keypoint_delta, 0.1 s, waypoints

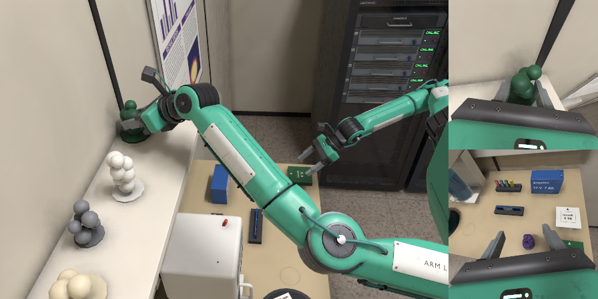R 261 939 999, -73 67 -12, -16 1 99, 77. L -240 487 701, -79 45 40, 45 0 89, 44. Camera 1158, -3 65 76, 100 5 0

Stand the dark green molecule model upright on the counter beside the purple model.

R500501500499499500499499500 L500496499497500494504500511
